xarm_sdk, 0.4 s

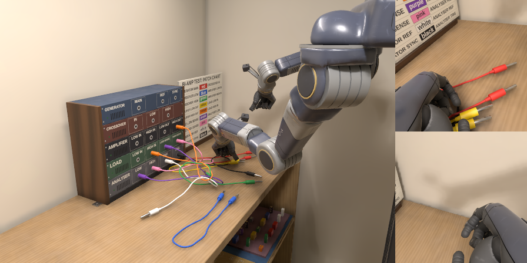R 472 -436 1007, 43 -4 -90, -8 -100 0, 12, tips 17 28 107, 17 66 108, 7 44 74, -10 41 66, -21 39 59. L 486 -262 842, -29 -33 -90, -75 66 0, 11, tips 18 -28 106, 17 -66 108, 7 -43 75, -10 -40 66, -21 -39 59. Base. Camera -5 840 1311, 49 -82 -28, -86 -51 -1
right.set_servo_cartesian([471.7, -436.3, 1006.9, 180.0, -25.9, -4.7])
right.set_gripper_position(107)
right.move_thumb(17.2, 27.7, 106.6)
right.move_index(17.3, 66.0, 108.0)
right.move_middle(6.5, 43.6, 73.8)
right.move_ring(-10.0, 40.6, 66.0)
right.move_little(-21.0, 39.0, 59.4)
left.set_servo_cartesian([486.0, -262.3, 842.0, 179.8, -26.2, -131.1])
left.set_gripper_position(99)
left.move_thumb(17.5, -28.4, 106.4)
left.move_index(17.4, -65.9, 107.7)
left.move_middle(6.7, -43.4, 74.6)
left.move_ring(-9.7, -40.1, 65.9)
left.move_little(-20.9, -39.3, 59.1)
base.move(0.0, 0.0, 0.0)

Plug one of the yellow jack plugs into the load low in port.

right.set_servo_cartesian([471.7, -436.2, 1007.0, 180.0, -25.8, -4.7])
right.set_gripper_position(111)
right.move_thumb(17.2, 27.3, 106.1)
right.move_index(17.2, 65.9, 107.9)
right.move_middle(6.5, 43.6, 73.3)
right.move_ring(-10.0, 40.7, 66.0)
right.move_little(-20.7, 38.9, 59.4)
left.set_servo_cartesian([477.7, -259.4, 824.0, 179.9, -26.3, -131.0])
left.set_gripper_position(102)
left.move_thumb(17.5, -28.0, 106.7)
left.move_index(17.1, -66.1, 107.7)
left.move_middle(6.6, -43.4, 74.7)
left.move_little(-21.4, -39.5, 58.8)
base.move(0.0, -0.1, 0.0)
